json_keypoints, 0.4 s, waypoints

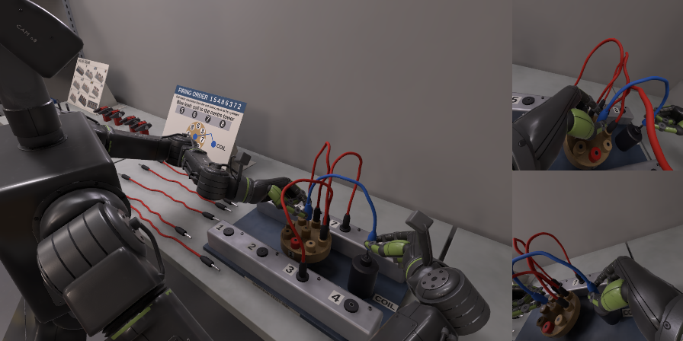R 507 -320 161, -1 85 -52, 100 0 -2, 4, tips 17 33 124, 16 58 125, 7 46 62, -10 43 56, -22 42 51. L 462 -159 160, 35 -79 -50, -92 -38 -5, 3, tips 18 -35 124, 18 -60 125, 7 -45 62, -10 -43 56, -22 -42 51. Base. Camera 55 -566 602, 48 72 -50, 82 -57 -2
{"right": {"points": [508.4, -422.8, 223.0, 495.1, -320.3, 160.8, 519.4, -320.3, 160.3], "thumb": [17.4, 32.6, 124.0], "index": [15.9, 58.1, 124.9], "middle": [6.9, 45.7, 62.3], "ring": [-9.9, 43.1, 55.7], "little": [-22.5, 42.3, 50.7]}, "left": {"points": [419.2, -64.3, 220.1, 451.1, -163.7, 159.9, 472.1, -155.0, 161.0], "thumb": [17.5, -34.8, 124.3], "index": [18.0, -60.3, 125.3], "middle": [6.6, -44.8, 62.1], "ring": [-10.1, -43.3, 55.5], "little": [-22.0, -41.7, 50.7]}, "base": [0.0, 0.0, 0.000]}

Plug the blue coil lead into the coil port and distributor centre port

{"right": {"points": [507.2, -422.9, 213.9, 496.1, -320.4, 151.7, 516.1, -320.4, 151.3], "thumb": [17.4, 56.6, 115.0], "index": [20.7, 35.1, 114.2], "middle": [6.9, 45.6, 62.4], "ring": [-10.2, 43.6, 55.3], "little": [-22.2, 42.4, 50.8]}, "left": {"points": [419.9, -64.6, 209.3, 452.8, -163.3, 148.8, 471.3, -155.7, 149.7], "thumb": [21.4, -65.9, 109.3], "index": [21.8, -29.2, 109.5], "middle": [6.5, -44.9, 62.1], "ring": [-10.2, -43.5, 55.3], "little": [-21.6, -41.7, 50.7]}, "base": [0.1, -0.2, 0.000]}
